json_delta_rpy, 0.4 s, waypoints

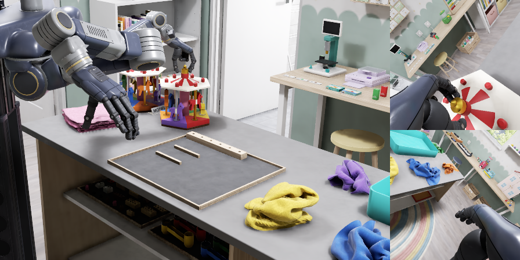R 297 -469 386, 2 0 -100, 94 -34 2, 96, tips 15 -12 123, 21 106 124, 4 106 125, -13 107 122, -28 104 102. L 408 663 226, 0 1 -100, -91 -41 0, 38, tips 15 -21 124, 24 -73 126, 6 -73 125, -10 -41 66, -21 -39 60. Base. Camera 502 -1612 816, -2 94 -35, 100 3 2

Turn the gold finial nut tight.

{"right": {"position": {"x": 0.2, "y": 0.0, "z": -0.1}, "thumb": {"thumb_x": 0.0, "thumb_y": 0.1, "thumb_z": 0.0}}, "left": {"position": {"x": -2.8, "y": -5.4, "z": 47.1}, "grip": 0.41, "thumb": {"thumb_x": -0.2, "thumb_y": 2.5, "thumb_z": 0.0}, "index": {"index_x": 0.0, "index_y": -1.9, "index_z": 0.0}, "middle": {"middle_x": 0.0, "middle_y": -2.0, "middle_z": 0.0}, "ring": {"ring_x": 0.0, "ring_y": 0.0, "ring_z": -0.4}, "little": {"little_x": 0.2, "little_y": 0.0, "little_z": 0.3}}}
